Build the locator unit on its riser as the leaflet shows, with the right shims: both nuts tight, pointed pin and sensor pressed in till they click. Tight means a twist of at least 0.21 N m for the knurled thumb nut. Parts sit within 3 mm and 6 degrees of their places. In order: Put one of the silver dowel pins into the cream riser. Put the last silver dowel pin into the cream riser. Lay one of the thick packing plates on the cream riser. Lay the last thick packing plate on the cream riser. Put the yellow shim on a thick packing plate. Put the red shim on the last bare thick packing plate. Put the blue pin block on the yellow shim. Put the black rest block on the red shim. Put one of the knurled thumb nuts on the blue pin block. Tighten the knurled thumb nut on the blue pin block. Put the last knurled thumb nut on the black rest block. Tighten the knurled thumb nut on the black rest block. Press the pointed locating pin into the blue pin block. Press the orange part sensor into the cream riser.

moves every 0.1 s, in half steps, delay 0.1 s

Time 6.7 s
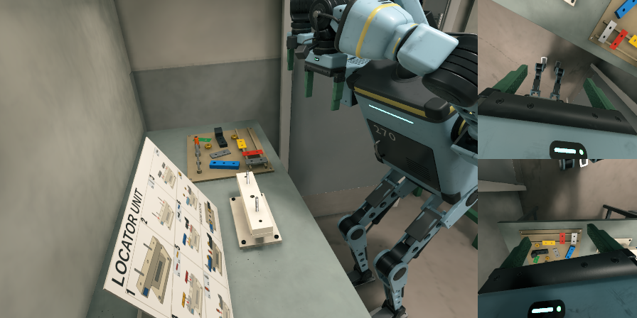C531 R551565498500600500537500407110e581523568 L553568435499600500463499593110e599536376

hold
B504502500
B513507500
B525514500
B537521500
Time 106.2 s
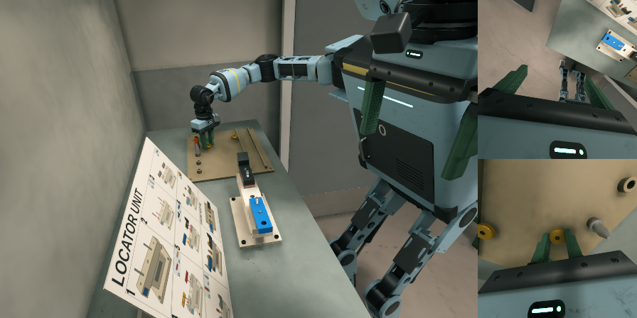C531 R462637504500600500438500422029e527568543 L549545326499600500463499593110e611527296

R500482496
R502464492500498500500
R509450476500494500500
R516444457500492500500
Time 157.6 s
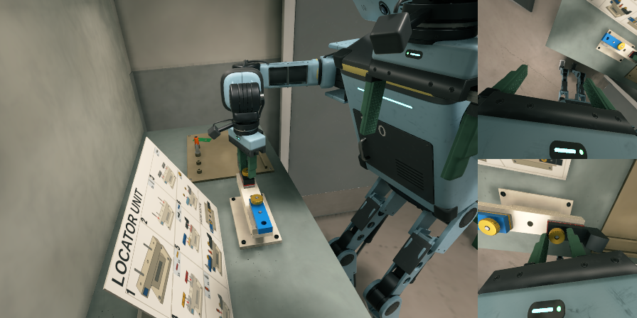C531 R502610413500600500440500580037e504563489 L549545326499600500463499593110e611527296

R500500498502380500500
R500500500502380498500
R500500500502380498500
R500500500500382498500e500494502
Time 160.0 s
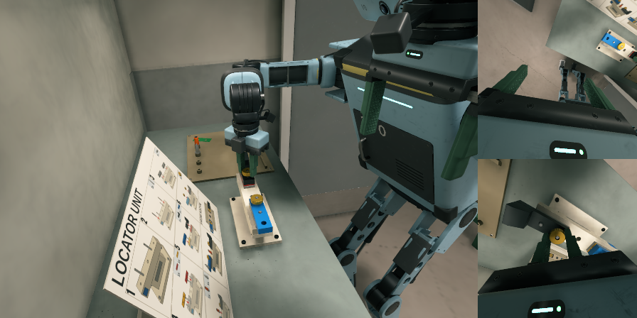C531 R502610413500600500572500431029e504562489 L549545326499600500463499593110e611527296

R500500500498620500500e500496500
R500500500500620500500
R500500500498620502500
R500500500498620502500
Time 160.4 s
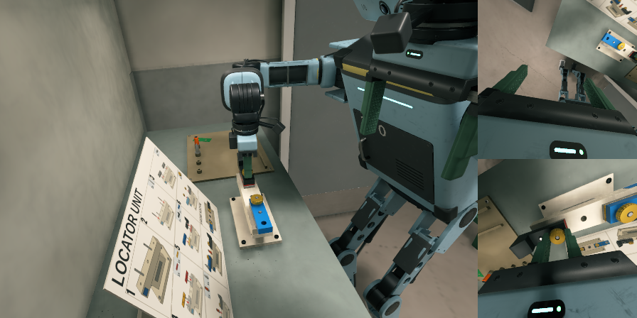C531 R502610413500600500491500400029e504562489 L549545326499600500463499593110e611527296

R500500500498620502500
R500500500500620502500
R500500500500620502500
R500500502498620502500
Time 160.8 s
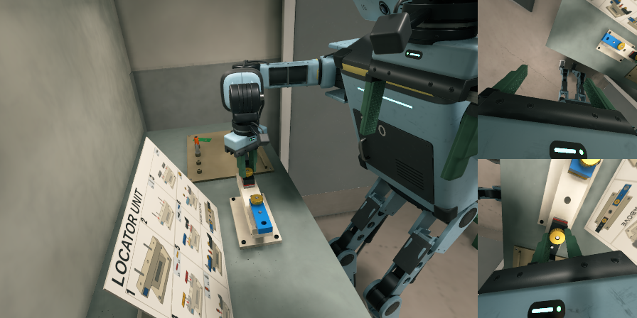C531 R502610412501600500417501444029e504563489 L549545326499600500463499593110e611527296

R500500502498620504500e500496504
R500500502500620504500
R500500502500620502500
R500500502500620502500
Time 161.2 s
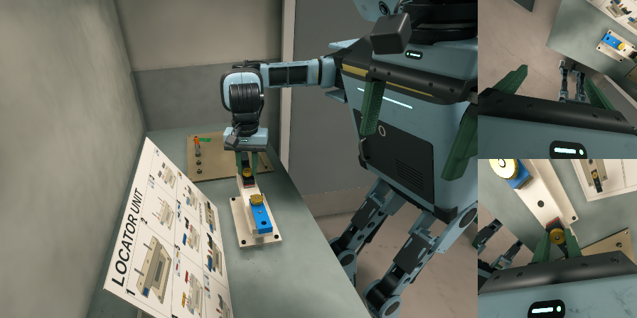C531 R502611412501600499404501529029e504563489 L549545326499600500463499593110e611527296

R500500502500620502500
R500500502500620502500
R500500500502620502500e500494498
R502500500502620502500
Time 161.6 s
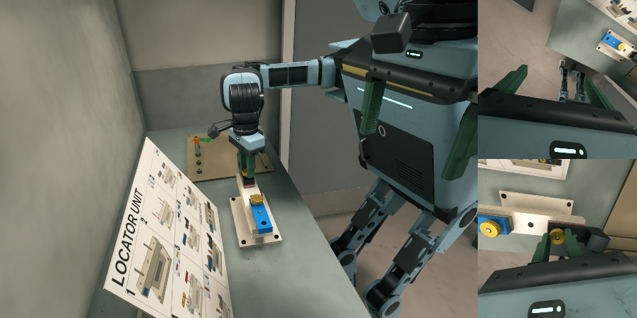C531 R502611413500600499461501592029e504564489 L549545326499600500463499593110e611527296

R502500500500620502500
R502500500500620502500
R502500500500620502500
R502500500500618502500
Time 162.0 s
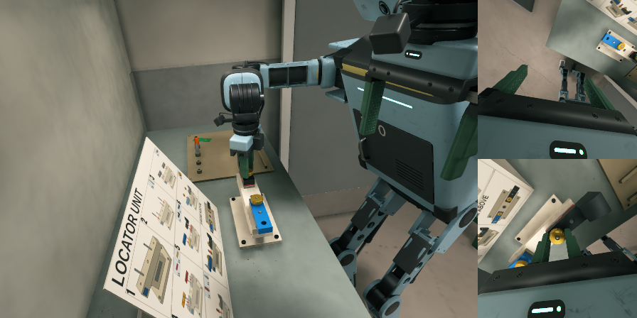C531 R502611413500600500547500588029e504563489 L549545326499600500463499593110e611527296

R500500500498620502500
R500500500498594502500e500496502
R500500500498546502500
hold
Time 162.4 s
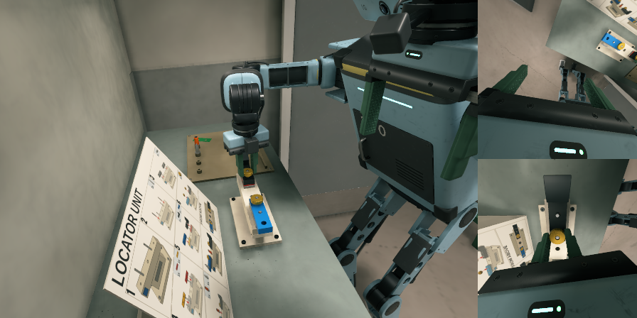C531 R502611413500600500594500533029e504564489 L549545326499600500463499593110e611527296

R500500500500502500500
hold
hold
R500500500500500500510
R500500500500500500508
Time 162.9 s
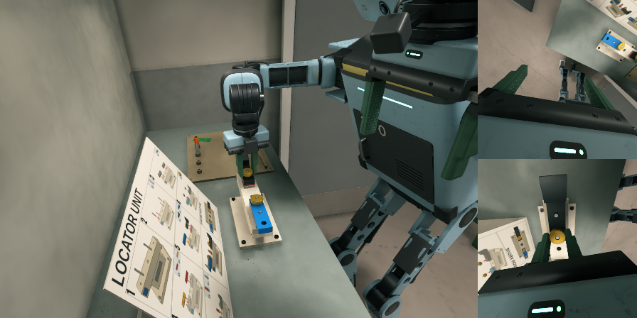C531 R502611413500600500595500531029e504563489 L549545326499600500463499593110e611527296

hold
hold
R500500500500472500500
R500500500500426500500
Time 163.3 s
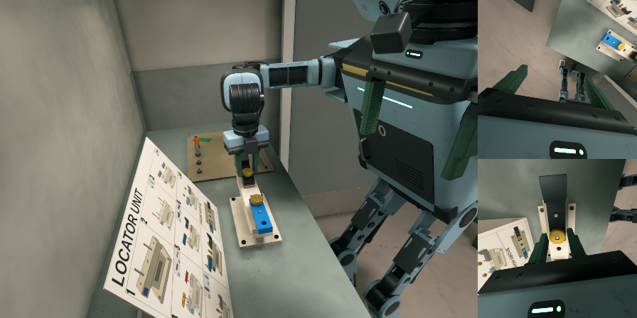C531 R502611413500600500595500531037e504563489 L549545326499600500463499593110e611527296

R500500500500394500500
R500500500500382500500
R500500500502380498500
R500500500502380498500
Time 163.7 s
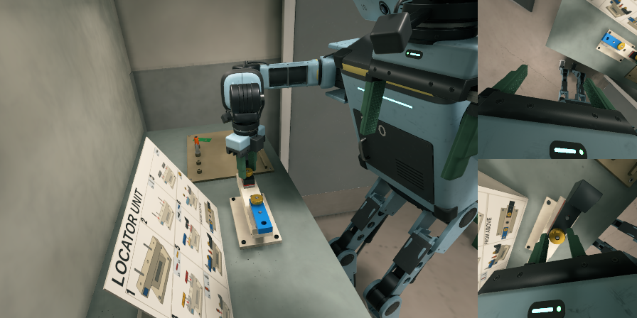C531 R502611413500600499554501584037e504564489 L549545326499600500463499593110e611527296

R500500500500380498500
R500500500500380500500e500492502
R500500500500380500500
R500500500502380498500
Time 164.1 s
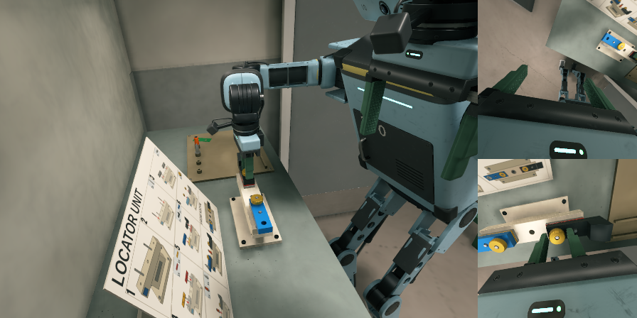C531 R502611413500600500468500595037e504563489 L549545326499600500463499593110e611527296

R500500500502382498500
R500500498500380498500
R500500500500380498500
R500500500500382500500
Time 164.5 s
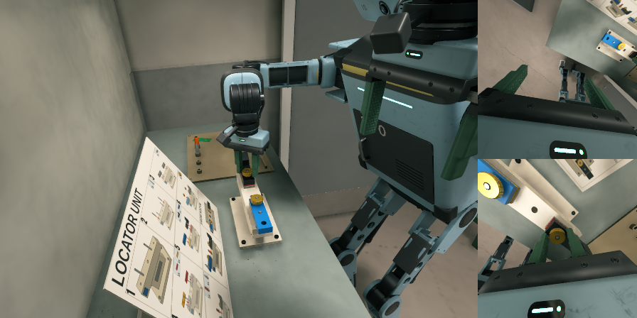C531 R502611413500600500406500535037e504563489 L549545326499600500463499593110e611527296

R500500500500380500500e500494502
R500500500502380498500
R500500500502380498500
R500500500500382498500
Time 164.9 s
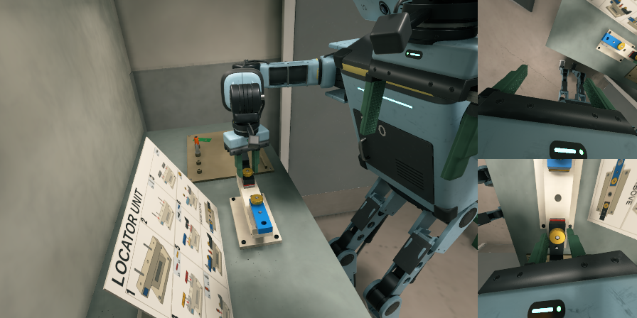C531 R502611413500600500414500450037e504562489 L549545326499600500463499593110e611527296

R500500500500380498500
R500500500500380498500
R500500500502380500500
R500500500502380500500e500492500
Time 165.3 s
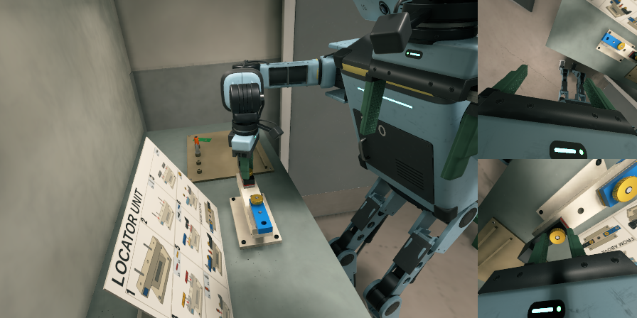C531 R502611413500600500484500401037e504563489 L549545326499600500463499593110e611527296

R500500500502380498500
R500500500500380498500
R500500500500382498500
R500500500502380498500
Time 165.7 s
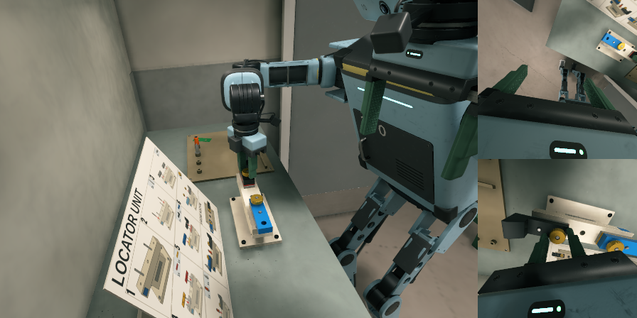C531 R502611413500600500566500425037e504562489 L549545326499600500463499593110e611527296

R500500500502406500464
R500500500500452500500
hold
hold
